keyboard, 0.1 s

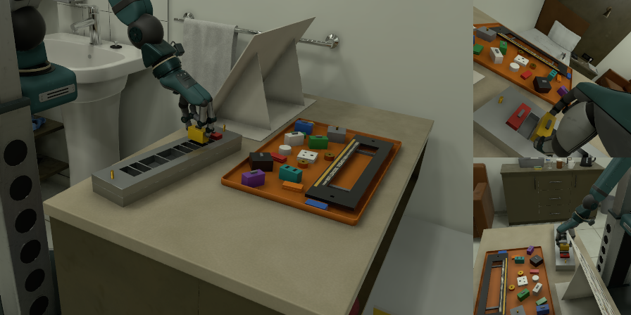R -62 401 991, 10 99 13, 80 0 -60, 25, tips 16 19 125, 16 73 125, 6 45 63. Base. Camera 475, 3 43 90, 100 -6 0

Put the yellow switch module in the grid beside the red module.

> f1 x15
